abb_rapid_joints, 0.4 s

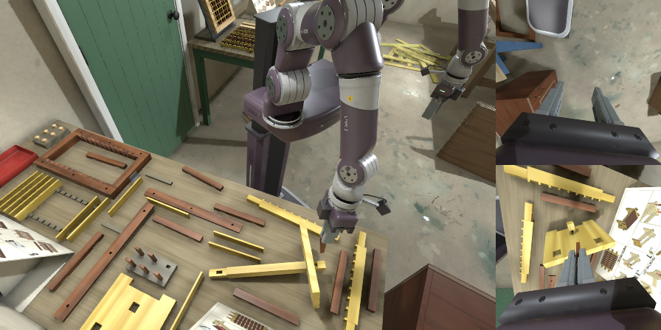R joints 21 7 48 98 -23 19 132, 387 -343 236, 11 -18 -98, 74 -64 20, 7. L joints 28 6 34 111 0 29 -28, 333 332 274, 0 0 -100, 1 100 0, 54. Torso joints 836. Base. Camera 471 -698 845, -49 44 -75, 65 76 2
T_ROB_R: MoveAbsJ [20.7,6.7,48.5,97.6,-23.3,19.2,132.2], vmax, fine, tool0;
T_ROB_R: g_MoveTo 6.8;
T_ROB_L: MoveAbsJ [27.8,5.6,34.5,110.7,0.2,29.0,-28.2], vmax, fine, tool0;
T_ROB_L: g_MoveTo 54.2;
Set_torso [836.5];
Set_base [0.0,0.0,0.0];

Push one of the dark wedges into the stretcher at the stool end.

T_ROB_R: MoveAbsJ [21.1,12.0,63.3,85.0,-36.8,11.9,146.7], vmax, fine, tool0;
T_ROB_R: g_MoveTo 0.3;
T_ROB_L: MoveAbsJ [27.9,5.5,34.5,110.8,0.2,29.0,-28.4], vmax, fine, tool0;
Set_base [0.0,-0.1,0.0];
